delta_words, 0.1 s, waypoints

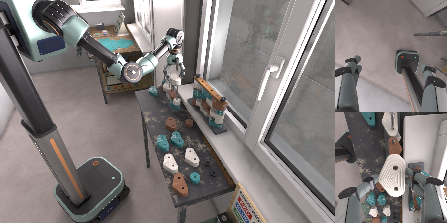R 37 559 1019, 0 100 0, 95 0 30, 52, tips 0 -35 145, 12 34 146, -12 34 146. L -621 605 1413, 0 100 0, 78 0 -62, 126, tips 0 75 145, 12 -74 147, -12 -74 147. Base. Camera 782, 0 62 78, 100 0 0

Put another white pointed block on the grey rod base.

R left 1 down 3 away 1 tipright 1 close 14t500523494i500483496m500482496 L right 0 B500500501
